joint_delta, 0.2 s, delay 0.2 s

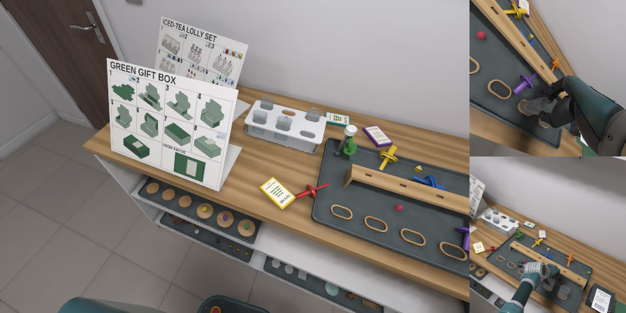R joints 81 109 -95 111 -120 44 -161, 380 -561 973, -4 -27 -96, 99 -14 0, 23, tips 14 26 125, 24 63 126, 6 65 125, -10 40 62, -21 39 56. Torso joints 730. Base. Head 15 52. Camera 124 13 1444, 60 16 -79, 25 -97 0

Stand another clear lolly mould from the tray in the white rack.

R507504586532546589479485t502519495i498490497m500492497r500500496l501501498 B500500500
